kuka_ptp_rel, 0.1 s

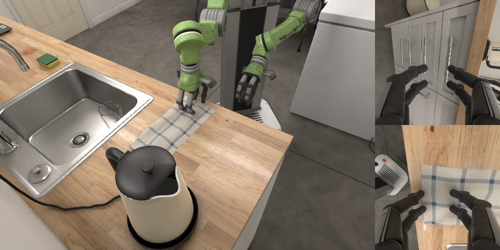R joints 27 8 40 66 115 153 132, 495 -409 934, -1 0 -100, 73 -68 -1, 49, tips 18 -33 147, 18 32 146, -18 33 146, -18 -33 147. L joints -56 -14 18 87 148 45 14, 416 -194 841, 63 -53 -57, 44 -37 82, 39, tips 18 28 147, 18 -28 147, -18 -28 147, -18 28 147. Torso joints 759. Camera 1114 -477 1511, -67 4 -74, 15 98 -9

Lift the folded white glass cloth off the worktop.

R: GRIP(49.8)
L: GRIP(39.5)
